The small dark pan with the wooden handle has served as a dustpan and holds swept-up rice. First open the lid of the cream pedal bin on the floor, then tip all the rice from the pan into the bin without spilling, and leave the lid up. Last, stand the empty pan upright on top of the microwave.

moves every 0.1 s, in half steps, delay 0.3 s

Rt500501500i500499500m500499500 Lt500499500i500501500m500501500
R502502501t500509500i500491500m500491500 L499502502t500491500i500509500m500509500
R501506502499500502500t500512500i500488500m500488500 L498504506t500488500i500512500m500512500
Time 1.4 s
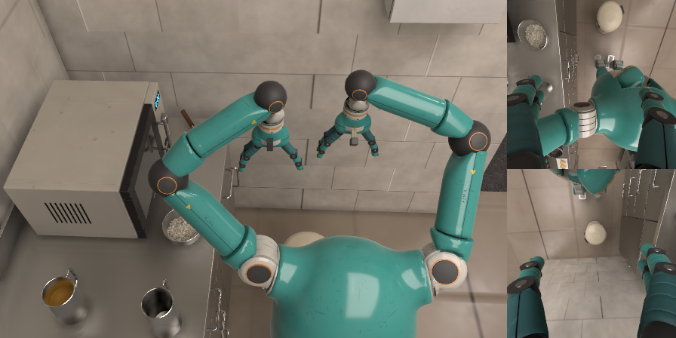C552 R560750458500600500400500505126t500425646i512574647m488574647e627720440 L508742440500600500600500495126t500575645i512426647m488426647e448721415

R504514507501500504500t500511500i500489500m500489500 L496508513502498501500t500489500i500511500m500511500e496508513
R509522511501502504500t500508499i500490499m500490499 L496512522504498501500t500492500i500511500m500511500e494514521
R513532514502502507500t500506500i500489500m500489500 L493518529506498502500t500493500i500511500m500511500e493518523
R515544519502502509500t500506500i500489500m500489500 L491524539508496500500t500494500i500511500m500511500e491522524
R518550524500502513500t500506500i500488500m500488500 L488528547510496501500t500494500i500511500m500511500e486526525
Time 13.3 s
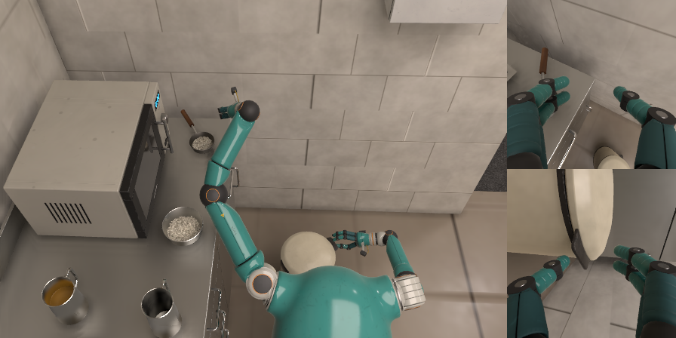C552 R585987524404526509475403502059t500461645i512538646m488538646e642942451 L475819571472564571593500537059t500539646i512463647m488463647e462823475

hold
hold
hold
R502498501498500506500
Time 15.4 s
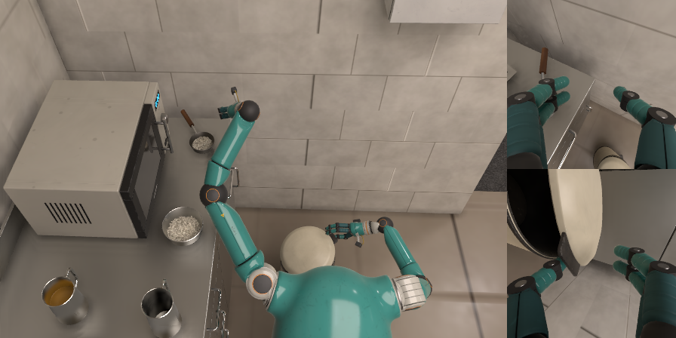C552 R578964521410542508457411487060t500461646i512538646m488538646e653940445 L475819571472564571593500537059t500539646i512463647m488463647e462823475

R476458489508496488500
R474460488508494488500
R473460486508494488500t500502500
R471460485508496488500
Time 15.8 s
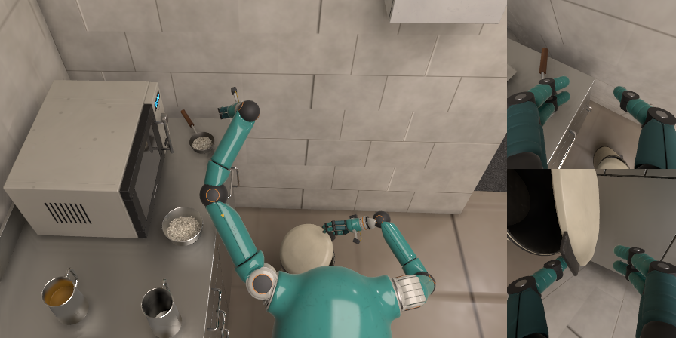C552 R573954518414551508448417479059t500461646i512538646m488538646e656936448 L475819571472564571593500537059t500539646i512463647m488463647e462823475

R469462485506496487500
R470464483506494487500
R468464482506494487500
R466466482506496487500
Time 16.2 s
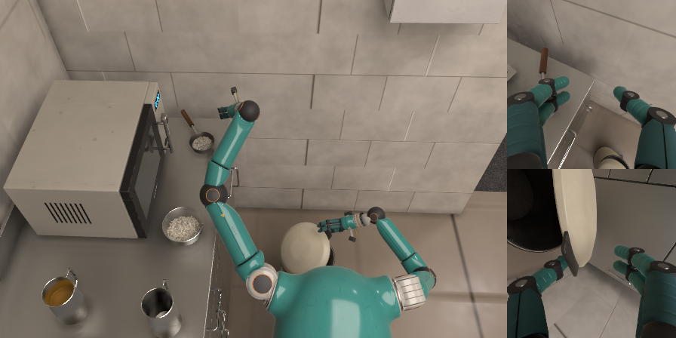C552 R568946516419558508443423473059t500461646i512538646m488538646e656934452 L475819571472564571593500537059t500539646i512463647m488463647e462823475

R466468482506496487500
R466472482506496487500
R465476483506496487500
R469480485505496489500
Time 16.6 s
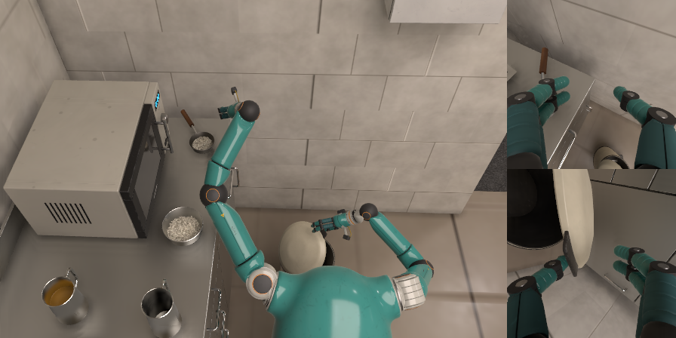C552 R560938511425566508435431467059t500462646i512538646m488538646e653929460 L475819571472564571593500537059t500539646i512463647m488463647e462823475

R475482486503496490500
R478486489502496492500
R482490490502498494500
R486492492501498496500t500500499
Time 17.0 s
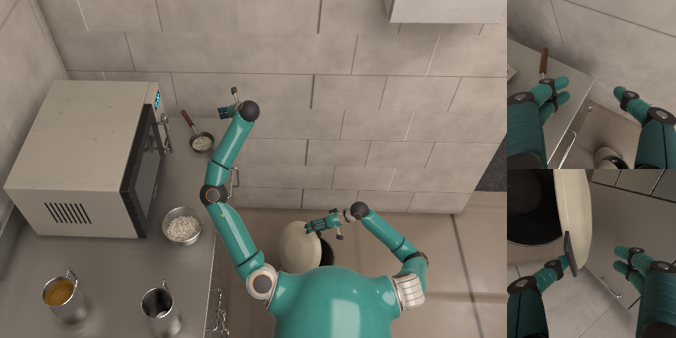C552 R554933508431572509431439462059t500462646i512538646m488538646e648926467 L475819571472564571593500537059t500539646i512463647m488463647e462823475

R489494495501498496500
R492496498
hold
Rt500501500
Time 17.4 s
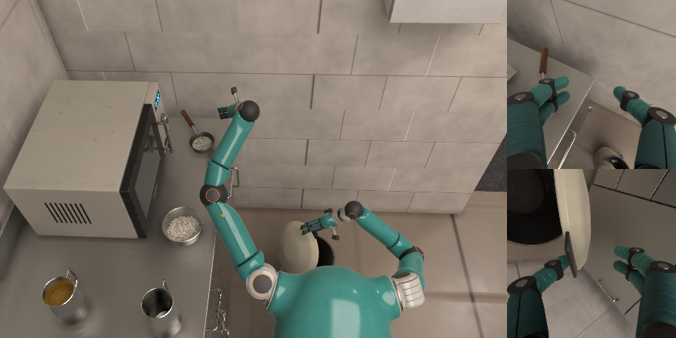C552 R550931506434575509429442460059t500462645i512538646m488538646e646925469 L475819571472564571593500537059t500539646i512463647m488463647e462823475

hold
Rt500501501
hold
Rt500504500i500497500m500497500
R500500500501500498500t500509498i500493499m500493499
R498498499501500496500t500517496i500487498m500487498
R494498498501500496500t500516496i500488498m500488498
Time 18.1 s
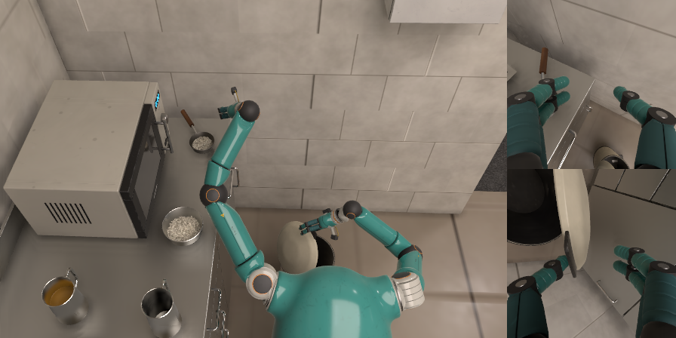C552 R549931506435575509429443460058t500462646i512537646m488537646e645924470 L475819571472564571593500537059t500539646i512463647m488463647e462823475

R489496495502498494500
R486494492502498492500t500495503i500503502m500503502
R482492490502498492500t500491504i500504502m500504502
R480492490503498490500t500494503i500503501m500503501
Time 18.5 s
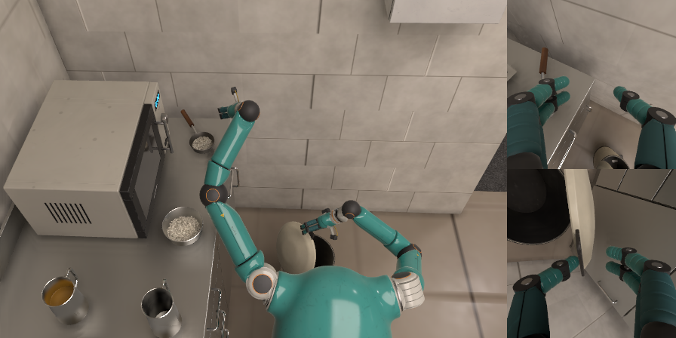C552 R548931505437577509427446459030t500478642i512525644m488525644e643923472 L475819571472564571593500537059t500539646i512463647m488463647e462823475

R478492489501498488500t500503500i500497500m500497500
R475490486501498488500t500510498i500493499m500493499
R473490486503498488500t500517495i500488497m500488497
R472492488504498487500t500516495i500488497m500488497
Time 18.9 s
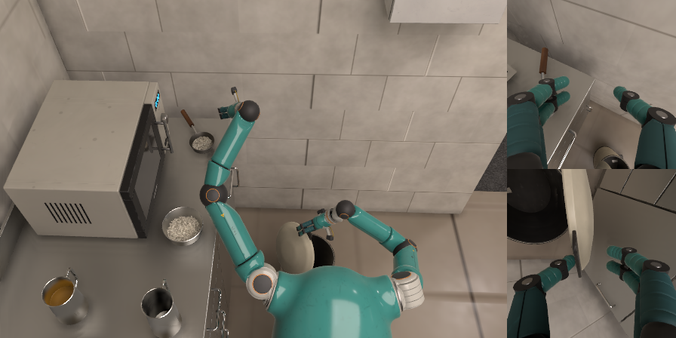C552 R545929504442581510424451457041t500470646i512528646m488528646e640921475 L475819571472564571593500537059t500539646i512463647m488463647e462823475

R472494488502498486500t500512495
R471494485501498488500t500505498i500495499m500495499
R473494486501498488500t500503500i500496500m500496500
R472494488502498486500t500501502i500498501m500498501
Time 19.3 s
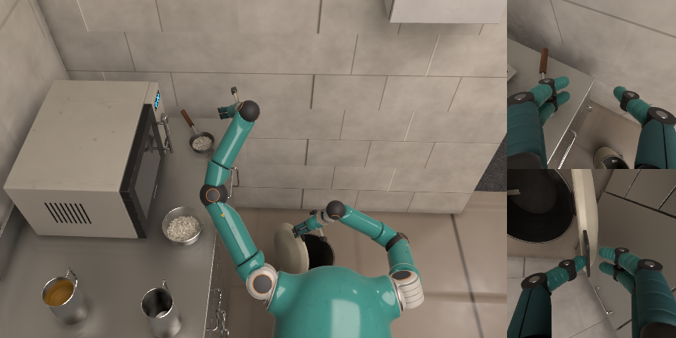C552 R539927501450586511421459455013t500486641i512516644m488516644e632917480 L475819571472564571593500537059t500539646i512463647m488463647e462823475

R472496488504498487500t500505500i500495500m500495500
R473498486503498488500t500503499i500497499m500497499
R471498485501498488500t500490505i500506503m500506503e462470516
R469498485501498488500t500487505i500508503m500508503e465456521
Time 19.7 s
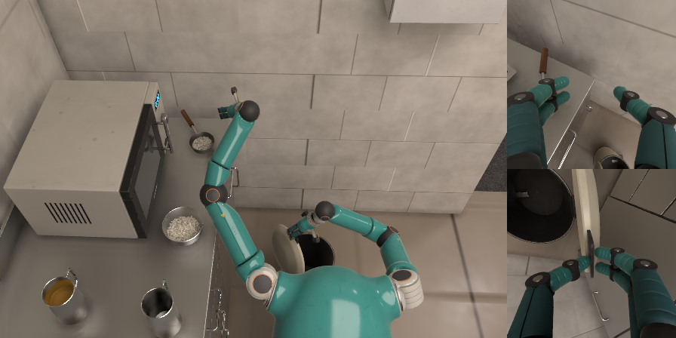C552 R533926498459591512417469453004t500490641i512511644m488512644e621911485 L475819571472564571593500537059t500539646i512463647m488463647e462823475

R471498485503500488500t500488505i500507503m500507503e467458519
R475498486503500490500t500497501i500502501m500502501e467464513
R476500489501500490500t500501500e470470510
R480500490500500492500t500503499e473472507
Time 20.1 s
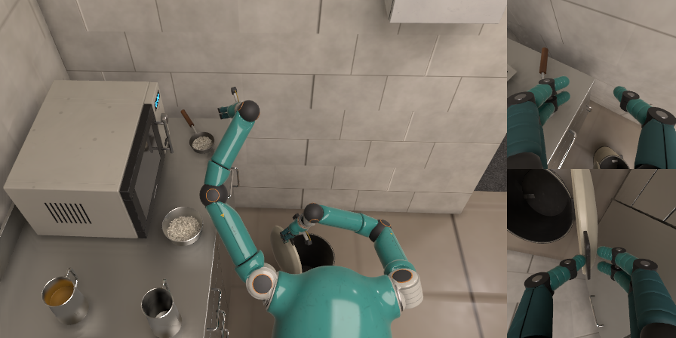C552 R528926495467593513416476452018t500481645i512516646m488516646e615906488 L475819571472564571593500537059t500539646i512463647m488463647e462823475

R483500493500500494500e478482504
R487500494501498496500
R491502495
R494500498501500498500
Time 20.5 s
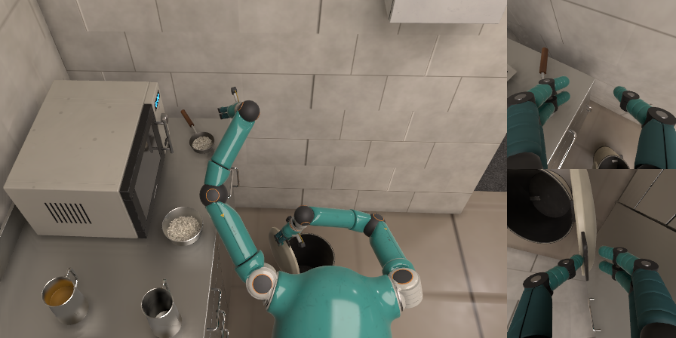C552 R523926492473595514414483452020t500481646i512517647m488517647e608899490 L475819571472564571593500537059t500539646i512463647m488463647e462823475

hold
hold
hold
hold
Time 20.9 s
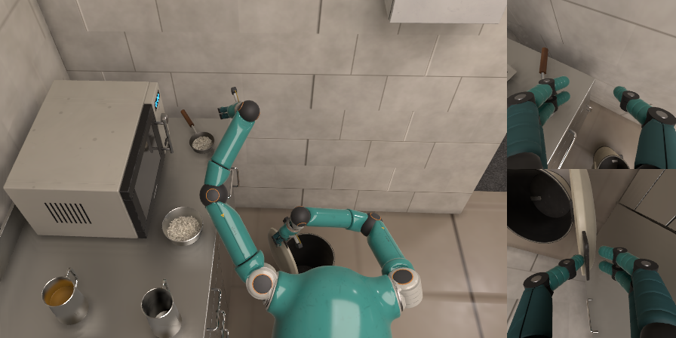C552 R521926492475596514414485451019t500481645i512517647m488517647e605897490 L475819571472564571593500537059t500539646i512463647m488463647e462823475

R498500499
R496500499
R493500496501500498500
R493500496501500496500
R491500495
R489502495501500496500
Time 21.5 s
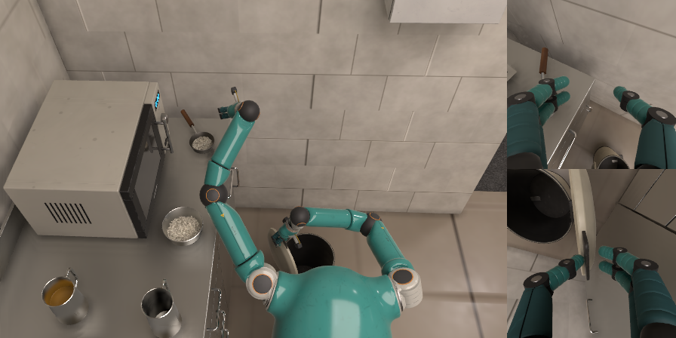C552 R520926491475596514414485451019t500482645i512517647m488517647e604897490 L475819571472564571593500537059t500539646i512463647m488463647e462823475

R489502495503498497500e489486503
R489500495e492478506
R489500495501500498500e491478503
R502500501500500500500e501504498
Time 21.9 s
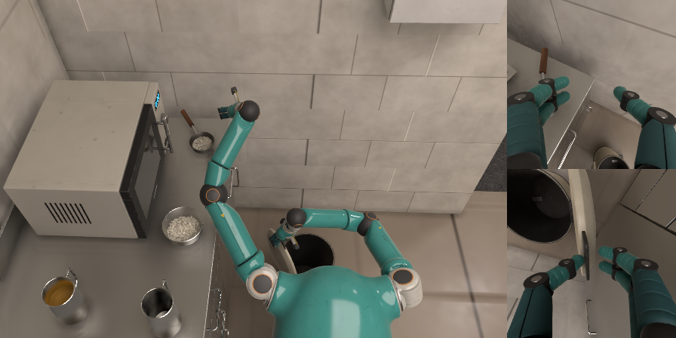C552 R518926490478596516414488450019t500481646i512517647m488517647e601895490 L475819571472564571593500537059t500539646i512463647m488463647e462823475

R504500501500500500500
R501502502500500500500t500504499
Rt500503499
Rt500504499
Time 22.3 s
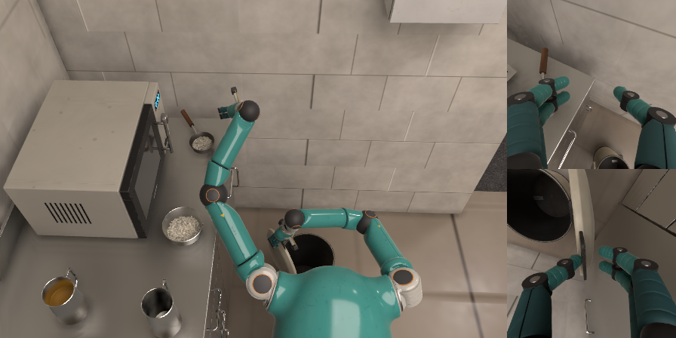C552 R518926490479596516414489450020t500480646i512517647m488517647e601894490 L475819571472564571593500537059t500539646i512463647m488463647e462823475

hold
R500500500
R502496501501500498500
R502494501
R505488504t500503499e505486506
R507482504e512476510
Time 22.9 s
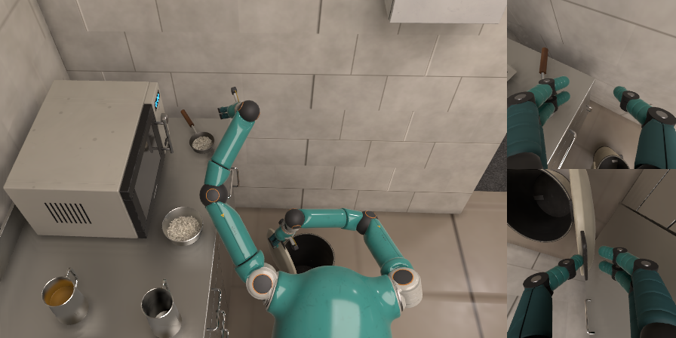C552 R518926490479596516414490450019t500481646i512517647m488517647e601894490 L475819571472564571593500537059t500539646i512463647m488463647e462823475

R507472504t500501500e511462512 L500500500
R506464502t500498501e505462510
R504456501e503454509
R504454501499500502500e508450509
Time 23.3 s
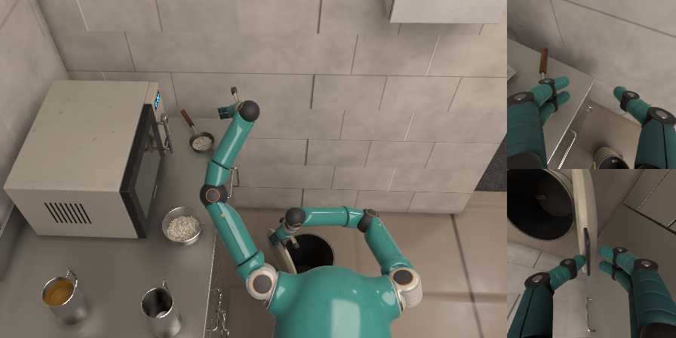C552 R519924491479596516414490450016t500484645i512517647m488517647e602891491 L475819571472564571593500537059t500539646i512463647m488463647e462823475

R510466503498502506500t500499500e519468508
R521480506495506509500
R536490511494508513500
R553490511495508515500
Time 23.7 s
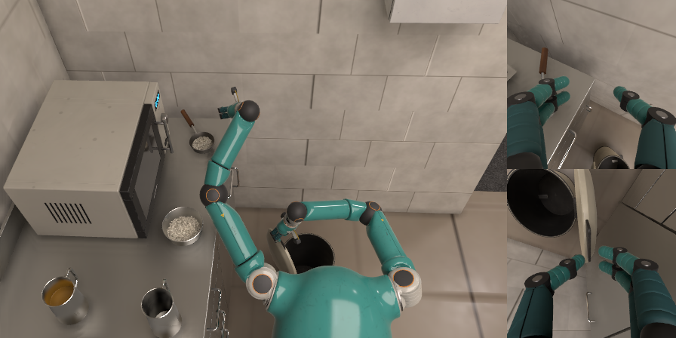C552 R520915491479596517414490450018t500482646i512517647m488517647e603881494 L475819571472564571593500537059t500539646i512463647m488463647e462823475

R573492513495508515500
R588494513493510517500t500496500i500504500m500504500
R593496511492510519500t500488500i500512500m500512500
R593498504492512521500t500480500i500520500m500520500
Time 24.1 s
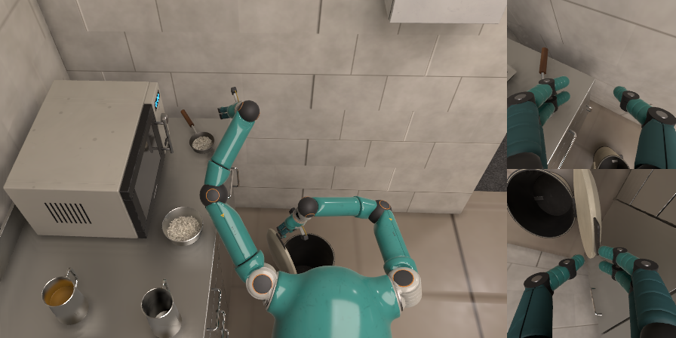C552 R528912493471595515413480455018t500482646i512517647m488517647e614883495 L475819571472564571593500537059t500539646i512463647m488463647e462823475

R590504499492512521500
R591512496492510519500
R589520495492510519500
R589524495492512519500
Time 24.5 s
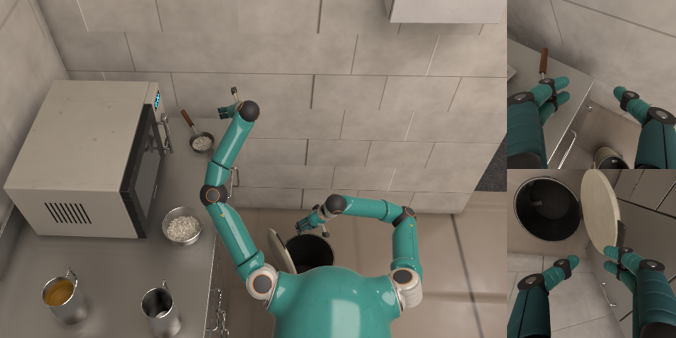C552 R547910495459590513413466463040t500471646i512527647m488527647e638890491 L475819571472564571593500537059t500539646i512463647m488463647e462823475

R587528495494512519500
R587530496494510519500
R589534495492510521500
R589534495492512521500
